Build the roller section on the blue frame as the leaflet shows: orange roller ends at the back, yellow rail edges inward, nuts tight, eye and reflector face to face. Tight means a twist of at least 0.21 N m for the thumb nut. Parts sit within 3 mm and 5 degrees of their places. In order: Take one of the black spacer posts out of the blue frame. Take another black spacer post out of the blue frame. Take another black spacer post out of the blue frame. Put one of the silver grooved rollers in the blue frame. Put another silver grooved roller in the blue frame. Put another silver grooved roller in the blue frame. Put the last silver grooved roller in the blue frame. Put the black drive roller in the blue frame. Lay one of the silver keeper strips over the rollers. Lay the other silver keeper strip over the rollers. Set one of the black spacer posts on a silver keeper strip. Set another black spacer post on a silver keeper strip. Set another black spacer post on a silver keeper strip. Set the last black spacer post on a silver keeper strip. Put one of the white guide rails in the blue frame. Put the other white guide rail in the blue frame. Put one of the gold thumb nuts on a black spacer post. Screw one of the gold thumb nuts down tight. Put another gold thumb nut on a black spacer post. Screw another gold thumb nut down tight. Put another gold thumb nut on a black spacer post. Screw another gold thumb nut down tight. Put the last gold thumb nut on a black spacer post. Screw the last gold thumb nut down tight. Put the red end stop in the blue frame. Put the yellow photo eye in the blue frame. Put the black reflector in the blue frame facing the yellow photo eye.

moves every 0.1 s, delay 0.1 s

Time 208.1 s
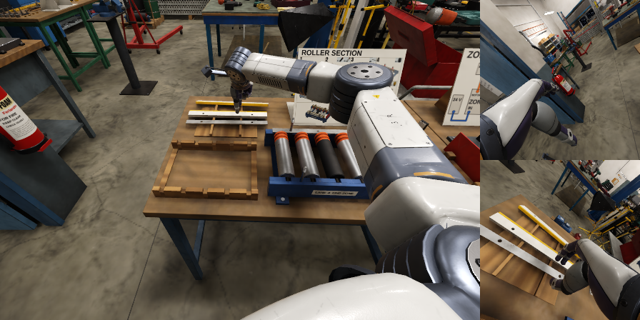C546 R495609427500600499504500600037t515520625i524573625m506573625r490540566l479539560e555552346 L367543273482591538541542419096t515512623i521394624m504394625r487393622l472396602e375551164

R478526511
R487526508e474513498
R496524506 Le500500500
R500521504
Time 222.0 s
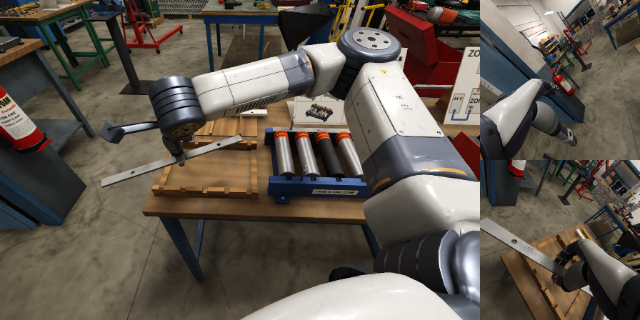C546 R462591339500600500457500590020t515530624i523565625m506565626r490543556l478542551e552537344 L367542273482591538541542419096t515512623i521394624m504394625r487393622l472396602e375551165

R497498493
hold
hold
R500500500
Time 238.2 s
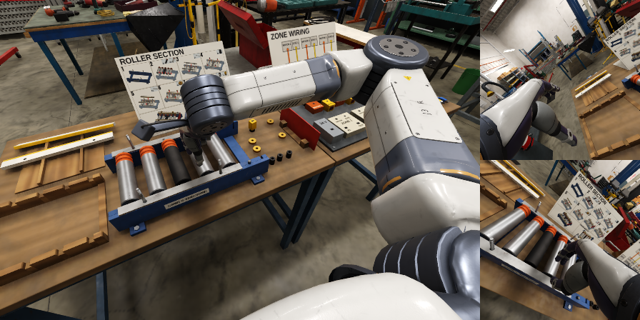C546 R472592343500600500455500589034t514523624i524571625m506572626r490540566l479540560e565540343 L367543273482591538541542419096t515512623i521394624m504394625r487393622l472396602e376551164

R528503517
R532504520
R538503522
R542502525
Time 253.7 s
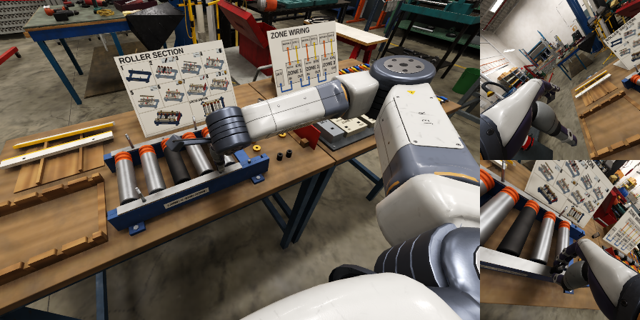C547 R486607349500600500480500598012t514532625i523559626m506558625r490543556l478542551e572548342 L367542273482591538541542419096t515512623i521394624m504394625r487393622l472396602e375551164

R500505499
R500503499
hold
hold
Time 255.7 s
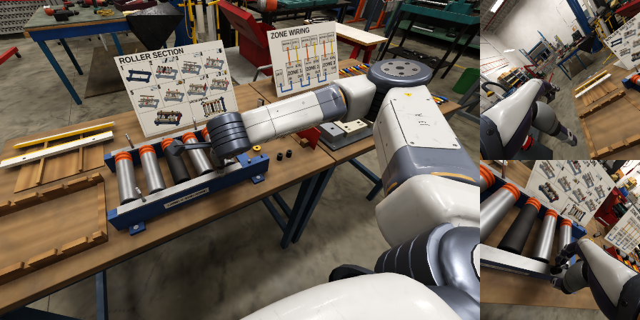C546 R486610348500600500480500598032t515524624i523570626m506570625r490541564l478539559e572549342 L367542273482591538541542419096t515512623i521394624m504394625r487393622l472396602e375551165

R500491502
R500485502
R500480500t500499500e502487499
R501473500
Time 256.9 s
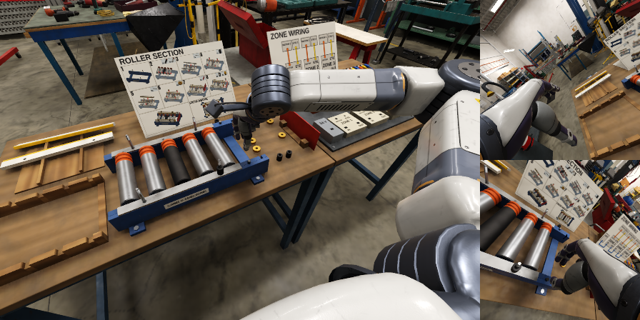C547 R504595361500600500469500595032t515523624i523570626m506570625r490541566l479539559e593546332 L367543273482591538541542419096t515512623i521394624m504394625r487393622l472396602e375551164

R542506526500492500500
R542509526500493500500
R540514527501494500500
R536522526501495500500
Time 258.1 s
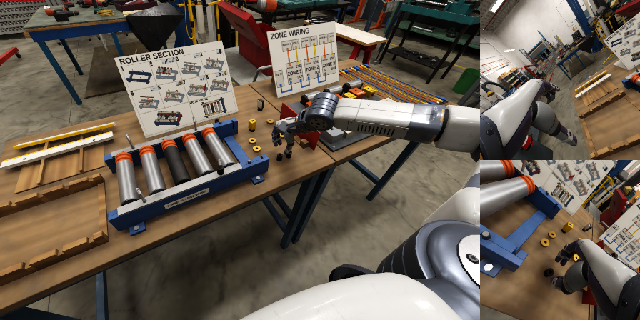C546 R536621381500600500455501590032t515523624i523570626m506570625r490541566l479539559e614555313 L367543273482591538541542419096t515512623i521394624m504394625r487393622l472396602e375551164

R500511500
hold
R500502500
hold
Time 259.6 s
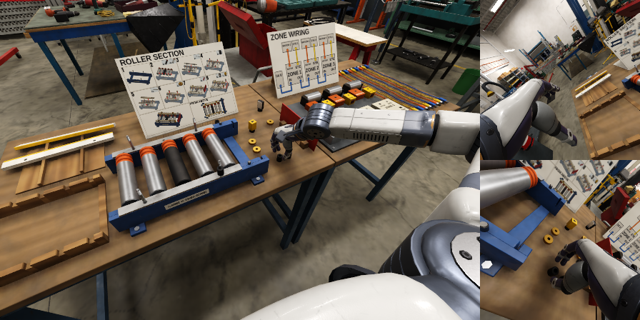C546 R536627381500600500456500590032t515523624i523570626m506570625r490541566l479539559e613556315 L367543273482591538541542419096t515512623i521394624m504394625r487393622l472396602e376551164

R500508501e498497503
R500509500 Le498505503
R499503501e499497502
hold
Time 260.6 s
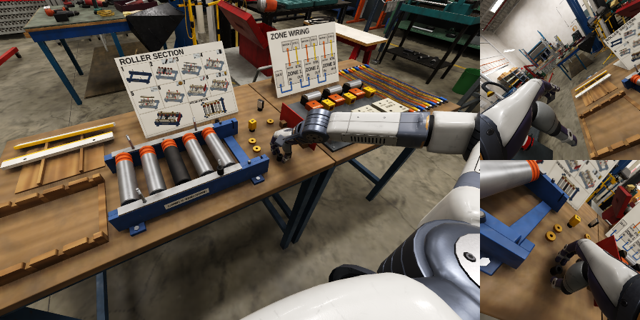C546 R536631381500600500456500590032t515523624i523570626m506570625r490541566l479539559e612556316 L367543273482591538541542419096t515512623i521394624m504394625r487393622l472396602e375552164

Rt500505500i500494500m500495500
Rt500505500i500494500m500495500
Rt500505500i500494500m500495500
Ri500494500m500495500
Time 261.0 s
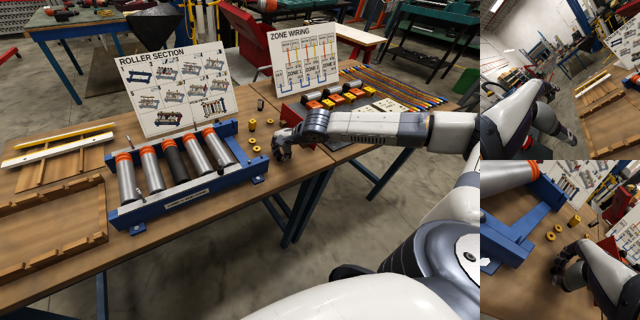C546 R536631381500600500456500590020t515529625i523564626m506565625r490541566l479539559e612556316 L367543273482591538541542419096t515512623i521394624m504394625r487393622l472396602e375552164

Rt500505500i500494500m500495500
Rt500500499i500499500m500495500
Rt500500499i500500499m500495500
Rt501507498i499495498m500499499
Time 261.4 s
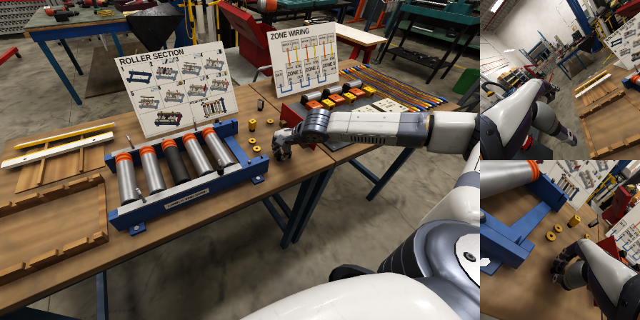C546 R536631381500600500456500590014t515530625i524560626m506559626r490541566l479539559e612556316 L367543273482591538541542419096t515512623i521394624m504394625r487393622l472396602e375552164

Rt501512497i499493498m500499498r500500498l500501498
Rm500499498r500500497l501500497
Rm500497499l501501497
R500499500m500496499r500500497l501501497
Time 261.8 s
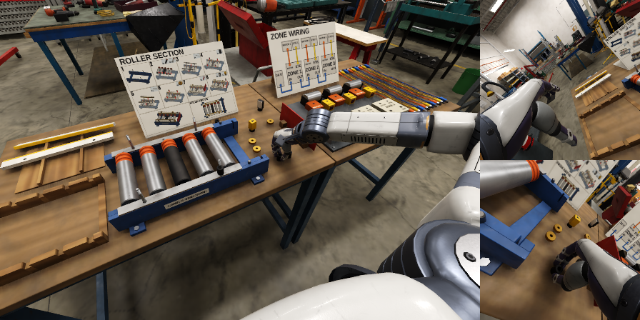C546 R536631381500600500456500590013t515532624i524559626m506559625r490541564l479539558e612556316 L367543273482591538541542419096t515512623i521394624m504394625r487393622l472396602e375552164

R500496500i499493498r500500497
R499492501
R500487501r500500497l500500498
R500482501
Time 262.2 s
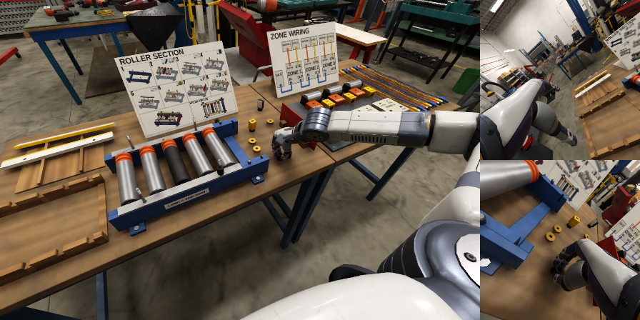C547 R536630381500600500456500590012t514532624i524559626m506559625r490541561l479540555e613556316 L367543273482591538541542419096t515512623i521394624m504394625r487393622l472396602e375552164

R499476499
R496472498t502510498r500501498l500501498
R492466497
R489462496
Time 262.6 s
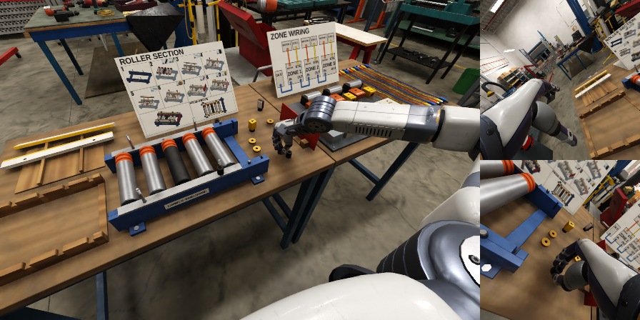C546 R535621381500600500456500590012t514531624i524559626m506559625r490541558l479540553e614555314 L367543273482591538541542419096t515512623i521394624m504394625r487393622l472396602e375552164

R487456494r499501498l500501499
R484455491
R476459486500499500500
R468467482e487489514
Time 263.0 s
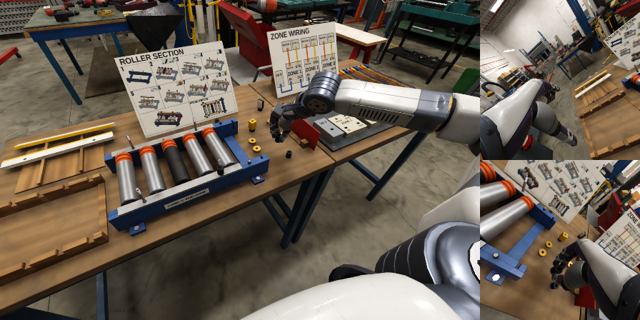C547 R531607380500600500456500590012t514532625i524559626m506559625r490542557l479542551e613552315 L367543273482591538541542419096t515512623i521394624m504394625r487393622l472396602e375552164

R462478479500499500500t503511497i498493498m500496498r500501500
R458487478500499500500
R454496475499498500500t503512497i498492497e473491525
R454499474i498491497
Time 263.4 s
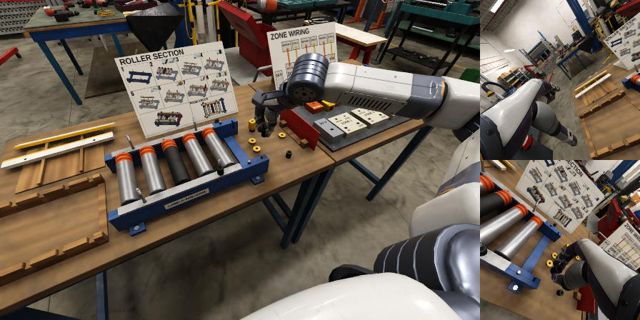C546 R516594371500600500454500589012t515532625i524559626m506559625r490543556l478542551e607549322 L367543273482591538541542419096t515512623i521394624m504394625r487393622l472396602e375552164

R455498473500499500500t502513496m500496498
R456496472500499500500e464490524
R456496473500498500500
R455497472
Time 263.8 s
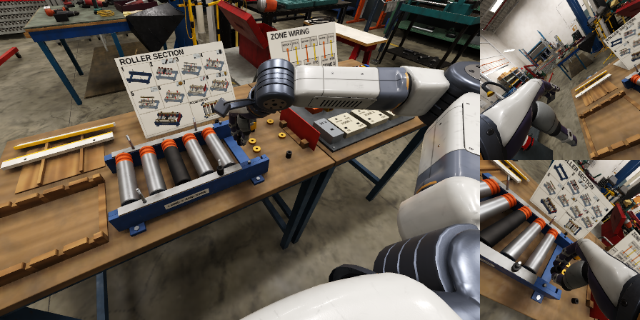C546 R498593361500600500453500588012t515532625i524559626m506558625r490543556l478542551e594545332 L367543273482591538541542419096t515512623i521394624m504394625r487393622l472396602e375552164

R454497473e454490520
R454497474500499500500 Le499501501
R455498474500498500500
R455499473
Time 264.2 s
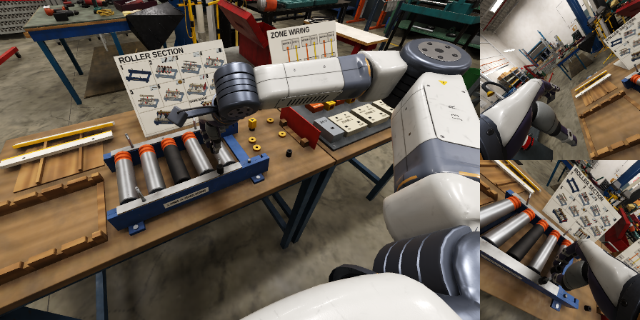C547 R480591350500600500451500587012t515532624i524559626m506558625r490543556l478542551e575539340 L367542273482591538541542419096t515512623i521394624m504394625r487393622l472396602e375552165

R456501472
R455498472500498501500
R454499474
R455499476e447495499
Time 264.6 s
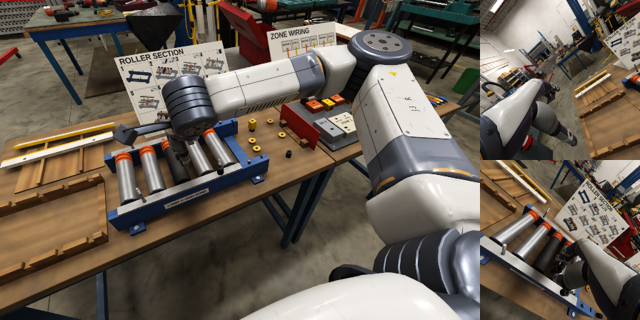C546 R462591339500600500449500586012t515532624i524559626m506558625r490543556l478542551e554538344 L367543273482591538541542419096t515512623i521394624m504394625r487393622l472396602e375552165

R459499478500499500500
R464500479
R471504482500499500500
R477507485
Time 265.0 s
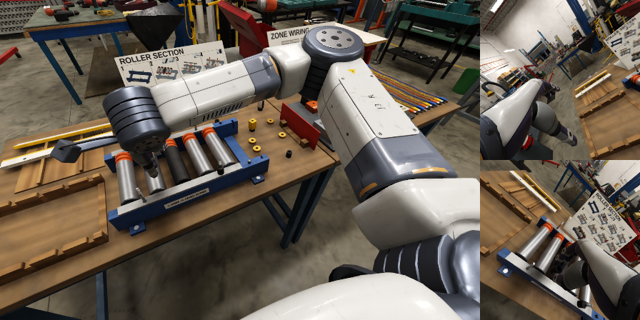C546 R446591330500600500448500586012t515532624i524559626m506558625r490543556l478542551e535537344 L367543273482591538541542419096t515512623i521394624m504394625r487393622l472396602e375552165

R483509490e480502496
R488510492
R492508496
R496505497
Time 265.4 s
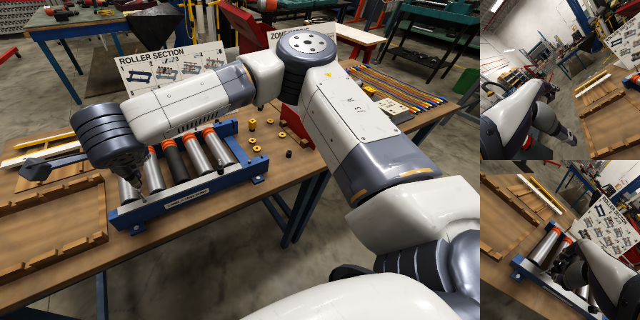C546 R439594325500600500448500585012t515532624i524559626m506558625r490543556l478542551e526538342 L367542273482591538541542419096t515512623i521394624m504394625r487393622l472396602e375552165

hold
hold
R500500500
hold
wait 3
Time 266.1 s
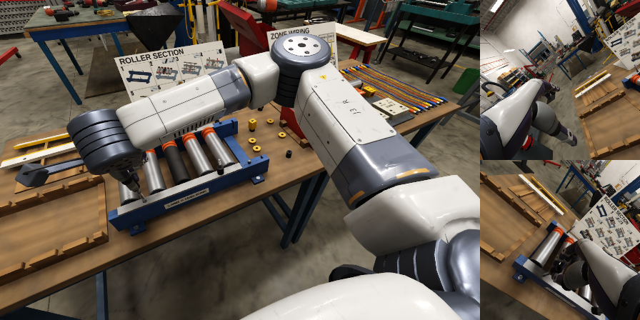C546 R437596324500600500448500585012t515532624i524559626m506558625r490543556l478542551e524539342 L367543273482591538541542419096t515512623i521394624m504394625r487393622l472396602e375552165

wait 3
R500501500
R501502500
hold
R502502500
R501502500
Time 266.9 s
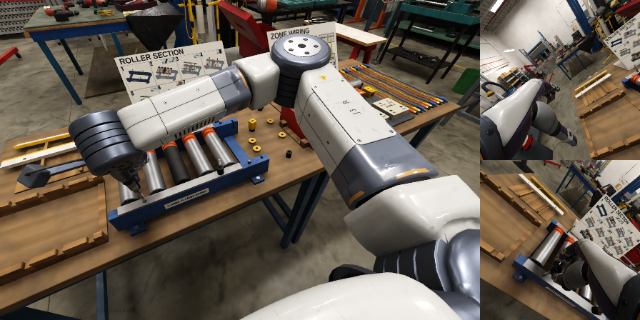C546 R437596324500600500448500585012t515532624i524559626m506558625r490543556l478542551e524539342 L367543273482591538541542419096t515512623i521394624m504394625r487393622l472396602e375552164

R500503500t501512497i498490496m500497499
R500503500
R500503500
R501503500
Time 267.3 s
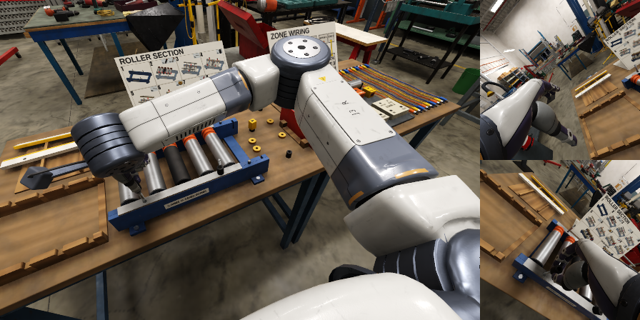C546 R437597324500600500448500585012t514531625i524558625m506559625r490543556l478542551e525540342 L367543273482591538541542419096t515512623i521394624m504394625r487393622l472396602e375552164

R501504500
hold
R500503499t503513496
hold
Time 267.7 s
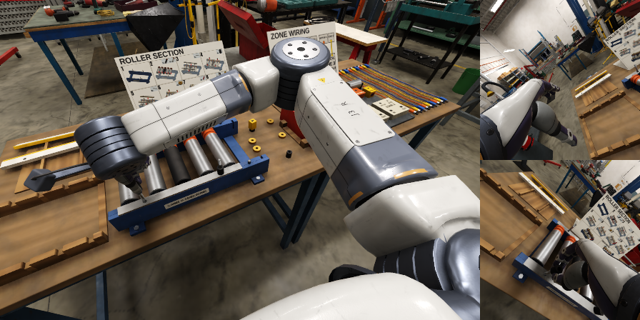C546 R437598324500600500448500585012t514532625i524558625m506559625r490543556l478542551e525541342 L367543273482591538541542419096t515512623i521394624m504394625r487393622l472396602e375552164

hold
hold
hold
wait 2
Rt504512497
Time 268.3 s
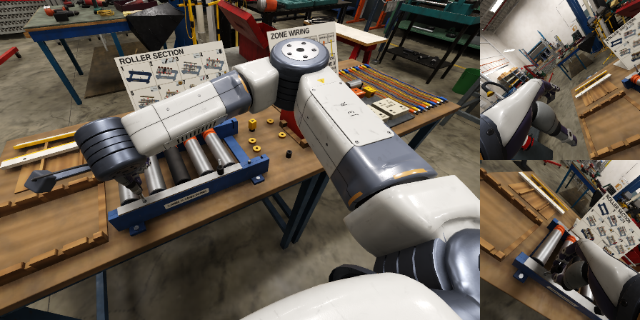C547 R437599324500600500448500585012t515532624i524559626m506559625r490543556l478542551e525541342 L367543273482591538541542419096t515512623i521394624m504394625r487393622l472396602e375552164

hold
hold
R500501500
R500502500
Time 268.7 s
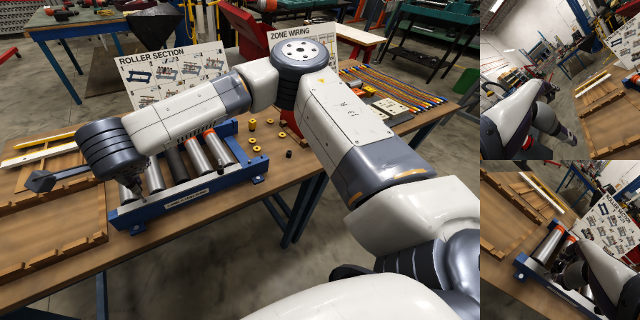C547 R437599324500600500448500585012t515532625i524559626m506559625r490543556l478542551e525541342 L367543273482591538541542419096t515512623i521394624m504394625r487393622l472396602e375552164

R500504499
R501506499
R500509499
R500511500
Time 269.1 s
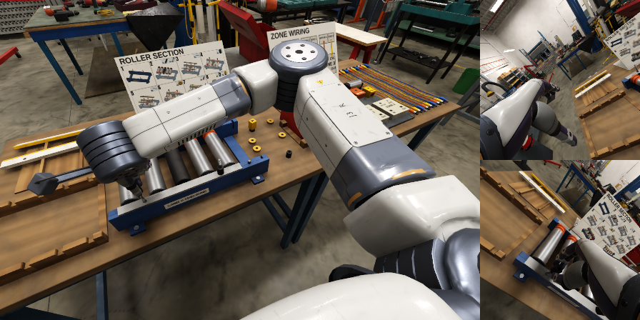C547 R437600324500600500448500585012t516532625i524559626m506559625r490543556l478542551e524542342 L367543273482591538541542419096t515512623i521394624m504394625r487393622l472396602e375552164

R500512500
R500513500
R500512500
R499511500e498503500
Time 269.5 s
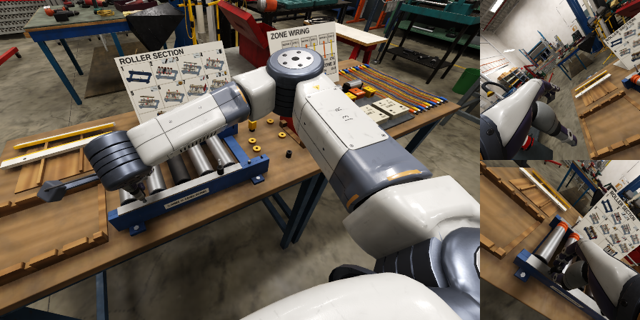C546 R437605324500600500448500585012t516532625i524559626m506559625r490543556l478542551e524544342 L367543273482591538541542419096t515512623i521394624m504394625r487393622l472396602e375552164

R500509500
R500508499
R500506499
R499504499
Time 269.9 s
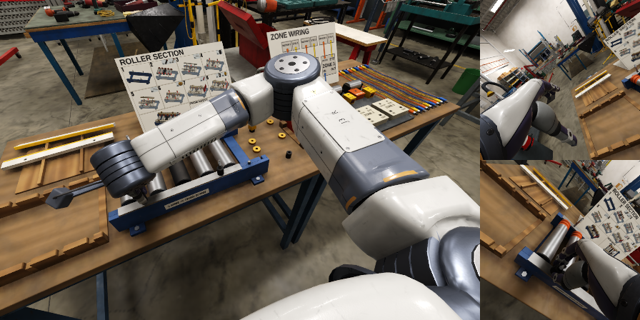C546 R437610324500600500448500585012t516532625i524559626m506559625r490543556l478542551e523546342 L367543273482591538541542419096t515512623i521394624m504394625r487393622l472396602e375552164

hold
hold
hold
Rt501506498i499494498m500498499
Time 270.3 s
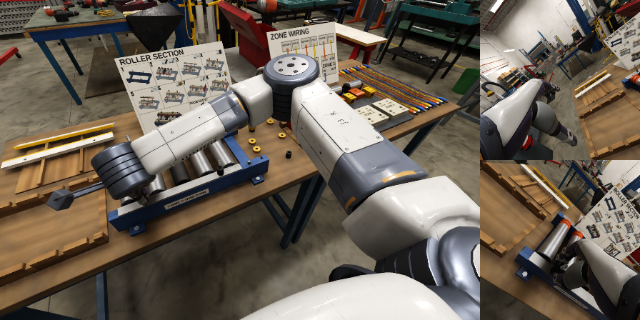C547 R437610324500600500448500585012t515532625i524559626m506559625r490543556l478542551e523547342 L367543273482591538541542419096t515512623i521394624m504394625r487393622l472396602e375552164

Rt500501500i500499500m500499500
Rt500498500i500502500m500502500
Rt501496500i500504500m500504500
R500500500t501491500i500510500m500510500r500499502l500499501
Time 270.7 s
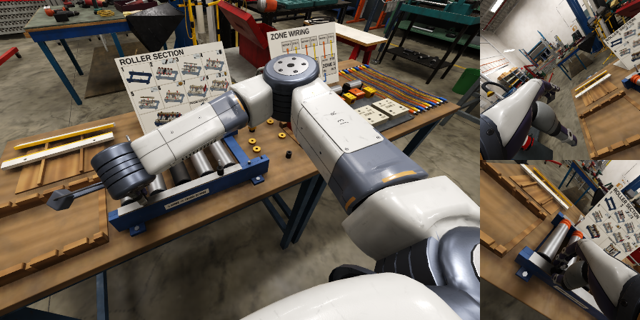C547 R437610324500600500448500585015t515530625i524561626m506560626r490543556l478542551e523547342 L367543273482591538541542419096t515512623i521394624m504394625r487393622l472396602e375552164

Ri500510500m500511500l500498503
Rt500496500i500507500m500507500r500498506l501498506
Ri500502500m500502500r500499504l500499504
hold
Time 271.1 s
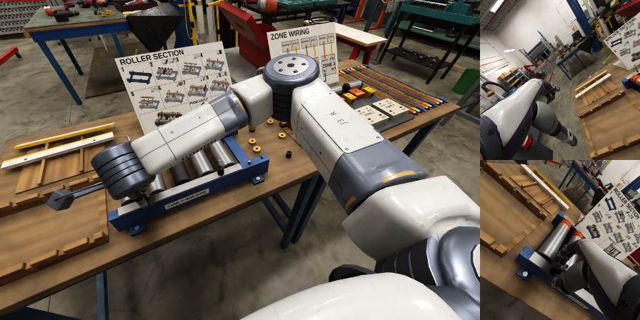C546 R437610324500600500448500585033t515523625i524570626m507571625r490541560l479540555e523547342 L367543273482591538541542419096t515512623i521394624m504394625r487393622l472396602e375552164

R500500500r500500502l500500502
hold
Rr500500502
Rr500500502l500500502
Rr500500502
Rr500500502
Rr500499502l501499501
R500496500
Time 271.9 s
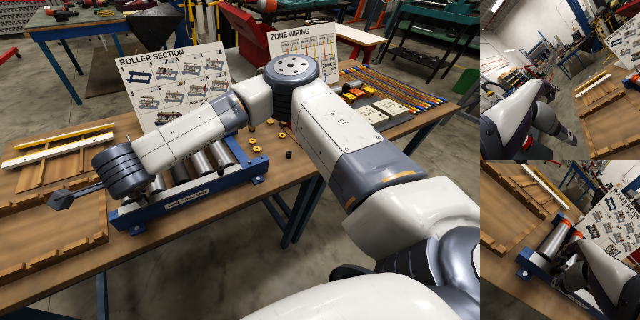C546 R437610324500600500448500585032t516523625i524570626m506570625r490541565l478540559e523547342 L367543273482591538541542419096t515512623i521394624m504394625r487393622l472396602e375552164

R500491500
R501484500
R501479500
R502472501
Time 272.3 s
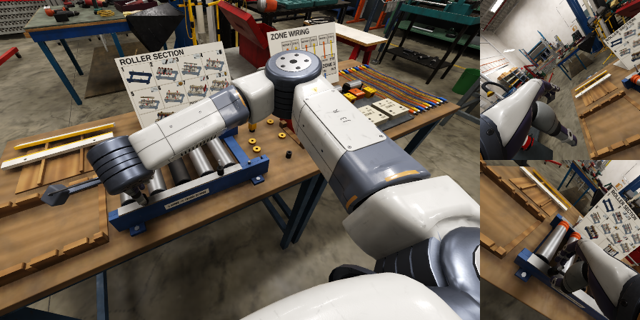C546 R437606324500600500448500585032t516523625i524570626m506570625r490540566l479539560e524546342 L367543273482591538541542419096t515512623i521394624m504394625r487393622l472396602e375552164

R503468501
R514472508e518482502
R527480516
R539489524500501500500
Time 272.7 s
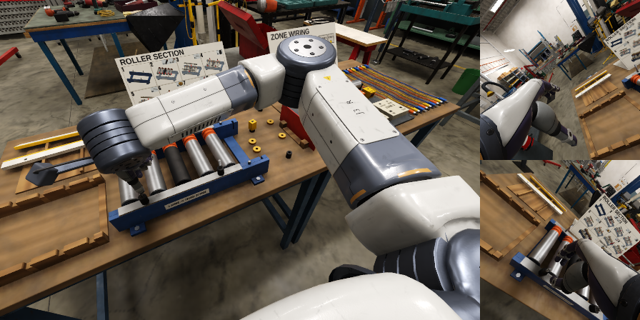C546 R441595326500600500448500585032t516523625i524570626m506570625r490540566l479539560e527540343 L367543273482591538541542419096t515512623i521394624m504394625r487393622l472396602e376552164

R545496526
R549500528500502500500e557502503
R550502528
R548501528
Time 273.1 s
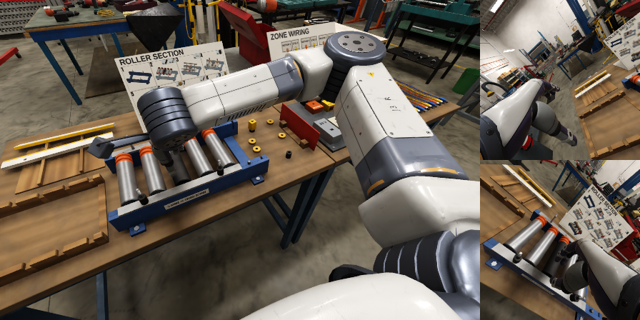C547 R456593335500600500449500586032t516523625i524570626m506570625r490540566l479539560e547539345 L367543273482591538541542419096t515512623i521394624m504394625r487393622l472396602e375552164

R547501528500501499500e556505492
R548502528500502499500
R550503528
R549502528500501500500e555507481
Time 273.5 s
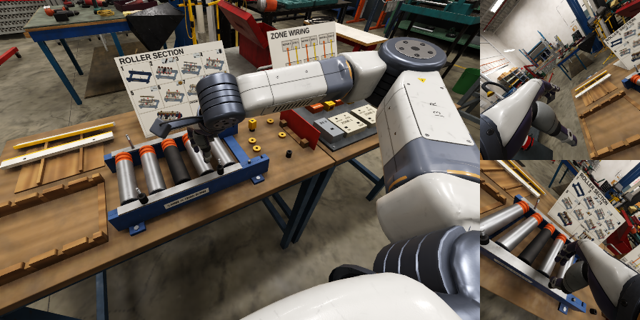C547 R478593348500600500451500587032t516523625i524570626m506570625r490540566l479539560e570540342 L367542273482591538541542419096t515512623i521394624m504394625r487393622l472396602e375552164

R548502529500501500500
R547501528500502500500
R548501527
R548500526500501500500
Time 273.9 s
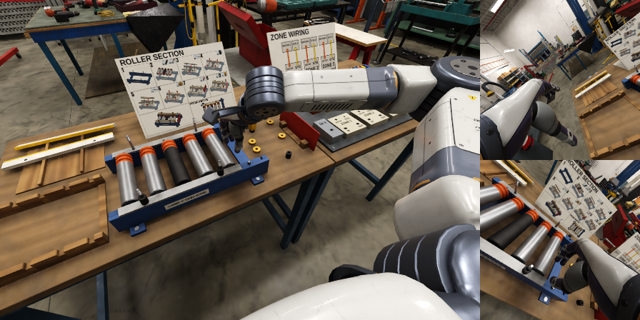C546 R497595359500600500452500588032t516523625i524570626m506570625r490540566l479539560e591545334 L367544273482591538541542419096t515512623i521394624m504394625r487393622l472396602e375552164

R549501526500501500500
R548501525500502500500
R547501525
R546506525
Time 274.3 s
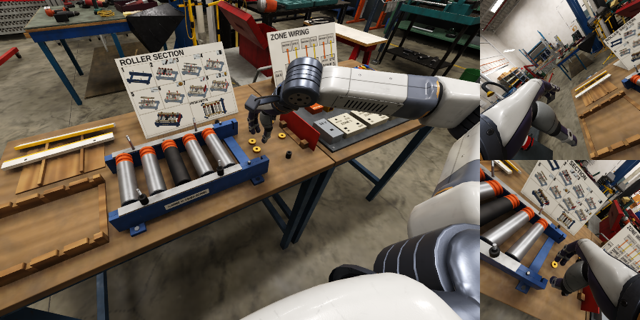C546 R514595368500600500454500589032t516523625i524570626m506570625r490540566l479539560e606549322 L367543273482591538541542419096t515512623i521394624m504394625r487393622l472396602e375552164

R546513526500501500500
R544522525
R540528522500501500500
R534534518
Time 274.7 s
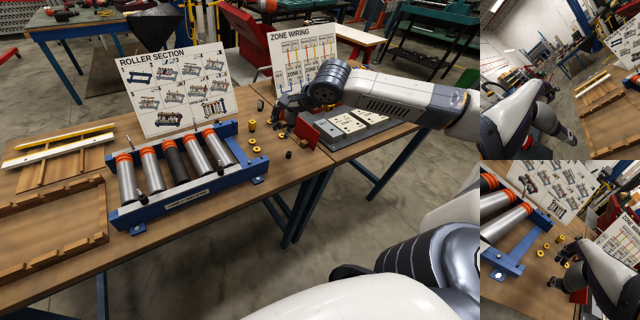C546 R534601379500600500455500589032t516523625i524570626m506570625r490540566l479539560e615552313 L367543273482591538541542419096t515512623i521394624m504394625r487393622l472396602e375552164

R528536514
R519535511
R512533508
R504528505
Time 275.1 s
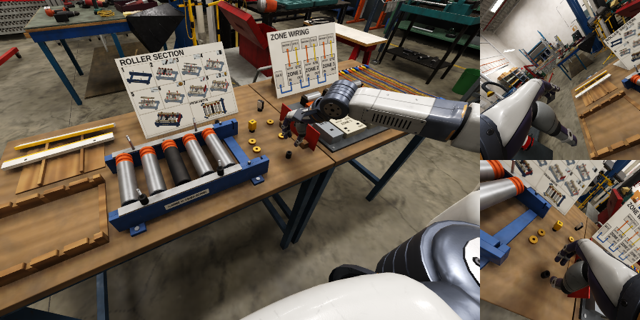C546 R544615384500600500455500589032t516523625i524570626m506570625r490540566l479539560e618554309 L367543273482591538541542419096t515512623i521394624m504394625r487393622l472396602e375552164

R501523503
R499516501
R500511501
R500506500
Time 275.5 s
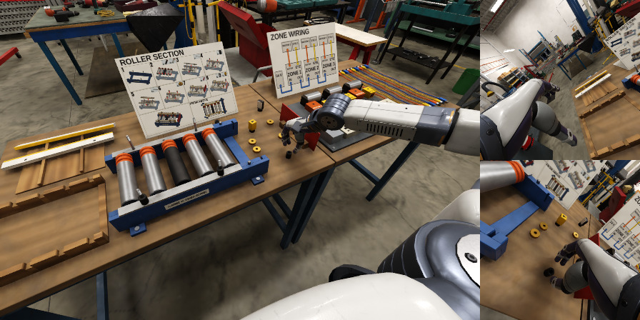C547 R545624385500600500455500589032t516523625i524570626m506570625r490540566l479539560e617555310 L367543273482591538541542419096t515512623i521394624m504394625r487393622l472396602e375552164

hold
hold
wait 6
R499503500
R499506499
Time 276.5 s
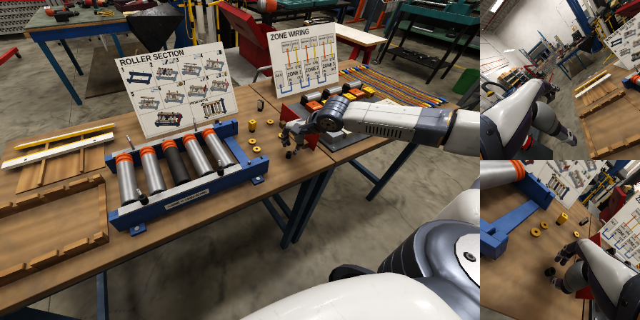C546 R545625385500600500455500589032t516523625i524570626m506570625r490540566l479539560e616555311 L367543273482591538541542419096t515512623i521394624m504394625r487393622l472396602e375552164

R499509499
R499509499
R499510500
R499510500
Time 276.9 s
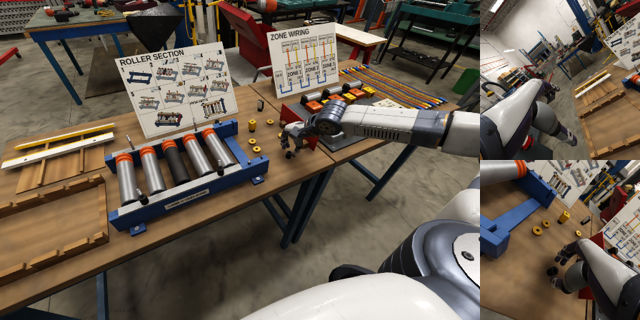C546 R545627385500600500455500589032t516523625i524570626m506570625r490540566l479539560e616556311 L367543273482591538541542419096t515512623i521394624m504394625r487393622l472396602e375552164

R499509499
R499507499
R499505500
R500504500500500499500
